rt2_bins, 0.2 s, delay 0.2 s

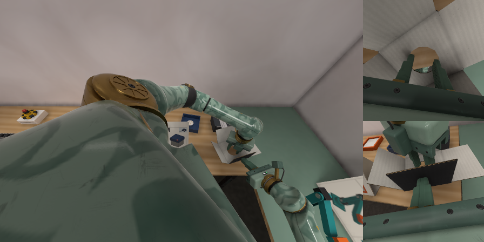R 422 123 964, 15 85 -50, 99 -17 0, 0. L 437 200 928, 0 1 -100, 57 -82 -1, 37. Base. Head 63 51. Camera 60 69 1527, 29 56 -78, 89 -46 0

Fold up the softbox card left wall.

0 127 120 96 128 128 128 254 128 128 128 128 128 49 149 128 128 128 128 128
